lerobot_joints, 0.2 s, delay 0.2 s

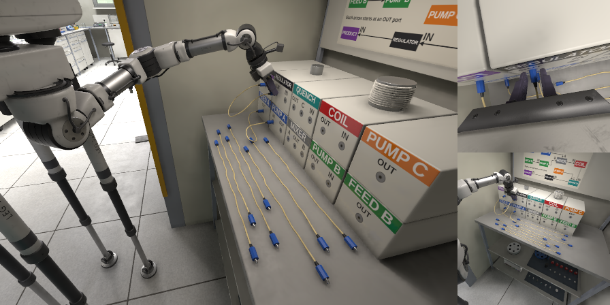R joints -87 103 81 76 -91 -72 -20, 739 488 186, 47 24 -85, 47 -88 0, 26. Torso joints 625. Base. Camera 787 -355 454, -22 80 -56, 97 26 0
{"j1.pos": -87.1, "j2.pos": 103.4, "j3.pos": 80.8, "j4.pos": 76.2, "j5.pos": -90.7, "j6.pos": -71.7, "j7.pos": -19.8, "grip.pos": 24, "t1.pos": 625.1, "forward.pos": 0.0, "left.pos": 0.0, "turn_left.pos": 0.0}

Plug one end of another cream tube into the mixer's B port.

{"j1.pos": -89.2, "j2.pos": 105.5, "j3.pos": 80.2, "j4.pos": 78.9, "j5.pos": -92.7, "j6.pos": -72.2, "j7.pos": -20.9, "grip.pos": 27, "t1.pos": 625.1, "forward.pos": 0.0, "left.pos": 0.0, "turn_left.pos": 0.0}
